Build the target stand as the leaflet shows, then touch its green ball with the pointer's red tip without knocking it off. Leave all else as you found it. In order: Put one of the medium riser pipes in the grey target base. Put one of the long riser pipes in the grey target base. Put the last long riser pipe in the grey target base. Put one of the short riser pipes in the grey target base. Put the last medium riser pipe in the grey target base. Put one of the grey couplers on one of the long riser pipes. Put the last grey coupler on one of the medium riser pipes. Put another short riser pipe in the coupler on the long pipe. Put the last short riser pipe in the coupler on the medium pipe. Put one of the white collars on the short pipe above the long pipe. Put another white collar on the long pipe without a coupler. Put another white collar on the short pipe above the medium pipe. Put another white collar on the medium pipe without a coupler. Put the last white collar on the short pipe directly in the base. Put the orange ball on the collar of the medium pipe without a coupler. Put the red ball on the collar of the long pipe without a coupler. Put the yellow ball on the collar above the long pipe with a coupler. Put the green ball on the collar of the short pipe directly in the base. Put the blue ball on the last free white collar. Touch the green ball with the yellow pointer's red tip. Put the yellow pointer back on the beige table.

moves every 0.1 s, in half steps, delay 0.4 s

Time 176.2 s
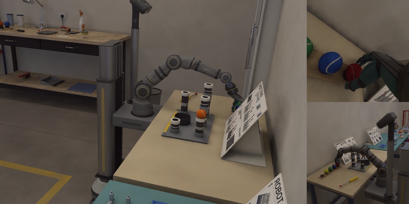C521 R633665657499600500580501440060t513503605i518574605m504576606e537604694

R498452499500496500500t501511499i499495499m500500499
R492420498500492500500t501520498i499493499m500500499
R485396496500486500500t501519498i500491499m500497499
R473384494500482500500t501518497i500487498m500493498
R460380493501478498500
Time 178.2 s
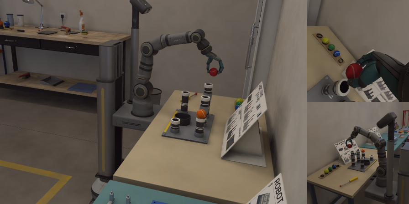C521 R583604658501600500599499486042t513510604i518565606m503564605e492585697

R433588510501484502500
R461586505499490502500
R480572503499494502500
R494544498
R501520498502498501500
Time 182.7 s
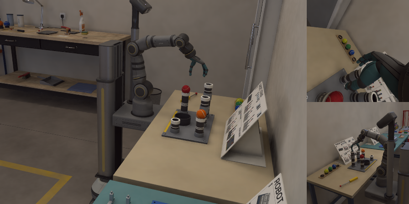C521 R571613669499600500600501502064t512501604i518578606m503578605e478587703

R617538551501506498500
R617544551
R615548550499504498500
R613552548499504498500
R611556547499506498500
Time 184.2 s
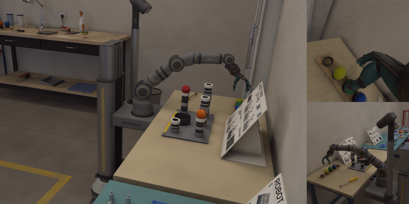C521 R646647703499600500599501490064t512501604i518578606m503578605e542609699

hold
hold
hold
hold
R498498499
hold
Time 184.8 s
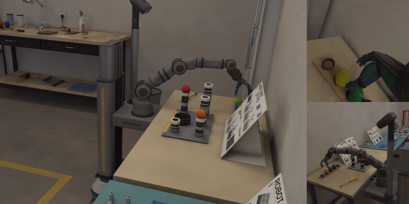C521 R649652703500600500599500488064t512501604i518578606m503578605e544612700

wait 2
R491516502
R486534506
R486550506
R493552504
R498546499
R499534498
R499518498
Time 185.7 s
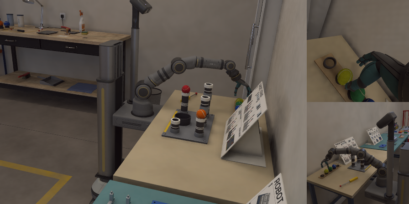C521 R647655704500600500599500488064t512501604i518578606m503578605e543610700

hold
hold
R500502500t500503500i500499500m500497500
Rt500509500i500494500m500492500
Rt500513500i500490500m500488500
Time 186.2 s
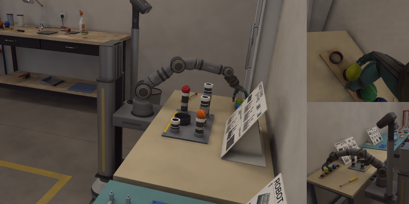C521 R646664705500600500599500488064t512501604i518578606m503578605e542609700

R499500498t500512500i500490500m500488500
Rt500511500i500490500m500488500
R501496498t500498500i500489500m500493500
R501478498t500502500i500499500m500498499
R499454498t501510499i500497499m500498498
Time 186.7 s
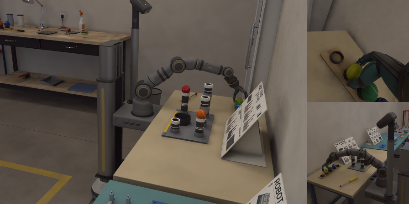C521 R647665705500600500599500488048t512510604i518571606m503569606e542609700

R493422494500502500500t501519497i500496498m500498498
R485402487500504500500t501519497i500492498m501496498
R471392477500508500500t501518497i500489499m501492499
R460390465500508500500i499488499
R448396456500510500500
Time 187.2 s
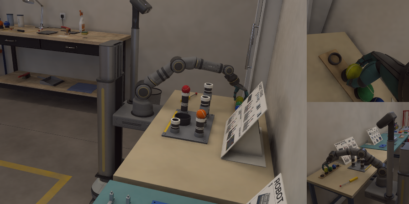C521 R646658704500600500599500488043t513511605i518567605m503566605e541608700

R440402449500510500500i499489498
R429412442499510502500
R425420436499510502500
R420428431499510502500
R418434430500512500500
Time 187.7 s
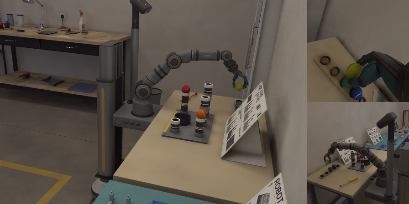C521 R639636698501600500598500482042t513512604i518566606m504566606e536602699

R415440427500512500500
R413446427499512502500
R412454424499512502500
R410458424499512502500
R408464423500512500500
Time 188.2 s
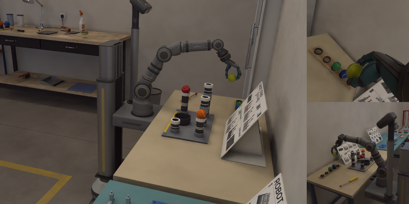C521 R621619683501600500597499474042t513512604i518566605m504566606e521592696

R408468421500514500500
R410476424501514502500
R415486427501514502500
R433498443499512502500
R452510457499510502500
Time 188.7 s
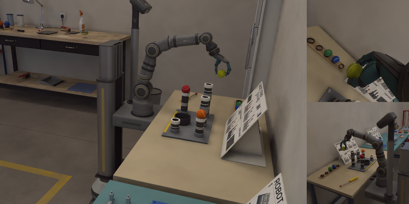C521 R598609664501600500593499464042t513512604i518566605m504566606e502586696

R476510476499508502500
R491506489500504500500
hold
hold
hold
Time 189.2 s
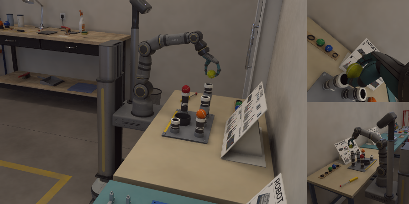C521 R584608652500600500590500456042t513512604i518566605m504566606e494586697

hold
hold
hold
R502500501
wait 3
R498518501
R494534505
R494544505
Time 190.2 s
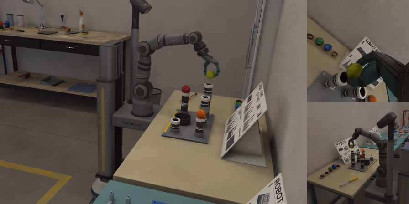C521 R584608652500600500589500455042t513512604i518566605m504566606e494586697

R497540503
R500530500
R501520498t500517497m500492498
R501510498
R501504498
hold
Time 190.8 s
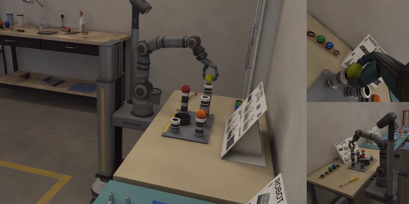C521 R583615653500600500589500455042t513512604i518566605m504566606e491585698

hold
Rt500509499i500495499m500496499
R501498498t501500500i500500501m500499500
Rt500499500i500501500m500501500
Rt500499500i500502500m500502500
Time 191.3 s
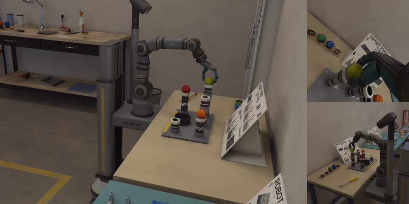C521 R583618653500600500589500455042t513512604i518566605m503566606e490585698

R502498501t500499500i500502500m500503500
Rt500498500i500503500m500503500
Rt500492500i500508500m500509500
R501496498t500492500i500508500m500509500
R501476498
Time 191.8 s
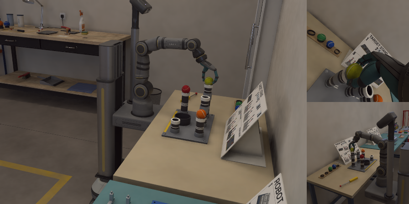C521 R583618653500600500589500455046t513509604i518568605m503567606e491585698

R503456503500498500500
R516456532500492500500
R532474563500482500500
R555506585500478500500
R574532588500478500500
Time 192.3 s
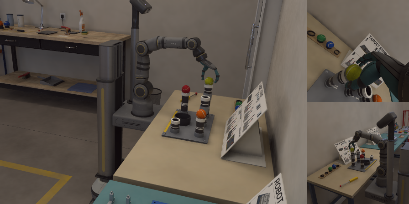C521 R583615653500600500589500455062t513502604i518577606m503577606e491585698

R591550583500482500500
R598554572500484500500
R604558559500486500500
R608560550502486501500
R610564543501488498500
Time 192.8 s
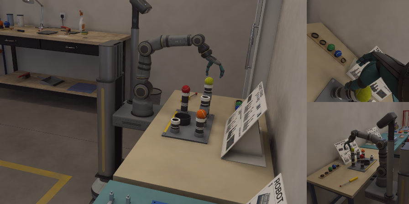C521 R596615670500600499595500469064t513501604i518577606m503578606e497586697

R612566539501488498500
R611570534501488498500
R609574527501488498500
R598580520501490498500
R585584516501490498500
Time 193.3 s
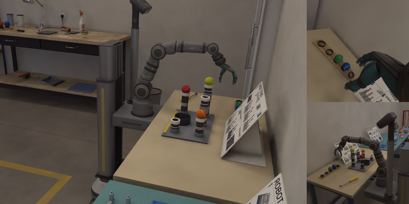C521 R620629682499600500598501479064t513501604i518577606m503578606e517591695

R559580511501492498500
R536566504501494498500
R515540500
hold
hold
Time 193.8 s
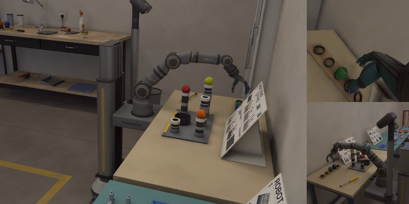C521 R640645688499600500599501487064t513501604i518577606m503578606e534601694

hold
hold
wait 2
R499498498
hold
hold
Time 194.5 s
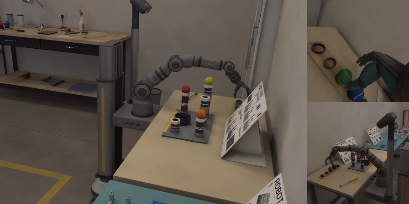C521 R643652688500600500599500488064t513501604i518577606m503578606e538605694

hold
R498516499
R498534501
R498550501
R498552501
R498546499
R500534500
R500518500
hold
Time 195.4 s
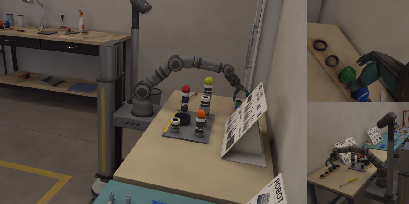C521 R642660689500600500599500488064t513501604i518577606m503578606e538605694

hold
hold
R501500498t500506500i500495500m501495500
R501502498t500512500i500490500m501489500
Rt500512500i500489500m500488500
Rt500512500i500489500m500488500
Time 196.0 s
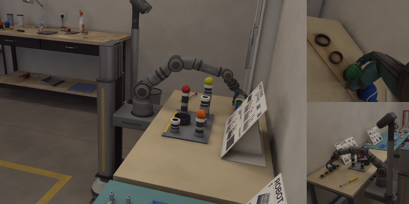C521 R642664689500600500599500488064t513501604i518577606m503578606e539606694

Rt500498500i500488500m500487500
R501496498t500499500i500495500m500493500
R501478498t500507499i499497499m500500498
R497452495500504500500t501517498i499496498m500501498
R498422477500512500500t501522497i499494498m500499498
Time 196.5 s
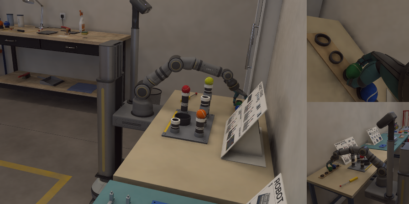C521 R642665689500600500599500488043t513509605i518566606m503565606e539606694

R496406455500520500500t501519498i500491499m500496499
R491400431500524500500i500488498m500493499
R485404414500526500500i500487498
R477414402500526500500
R469422397500528500500
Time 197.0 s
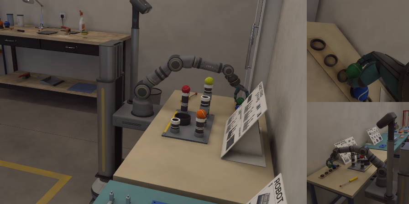C521 R642653685500600500598500482042t513511604i518566605m503565605e538605694

R457430396500528500500
R449434396498526499500
R438442399498526499500
R429446400499526502500
R419454406499526502500
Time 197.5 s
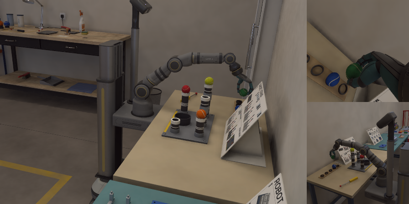C521 R638635666500600500593500464042t513510605i518565605m503564605e538605690

R412458408500524500500
R404464414500524500500
R401470419500524500500
R395476424499524502500
R390480428499522502500
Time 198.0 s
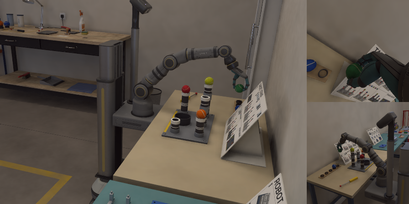C521 R621622641500600500583500444042t513510605i518565605m503564605e529599684

R386486433499520502500
R385490437500520500500
R384496441500520500500
R381500444500522500500
R380506448499520502500
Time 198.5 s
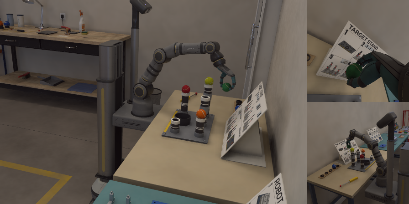C521 R596616624500600500572500430042t513510605i518565605m503564605e515591685

R379514452499520502500
R380522455501520502500
R379530457502520501500
R383542460500520500500
R389556466499520502500
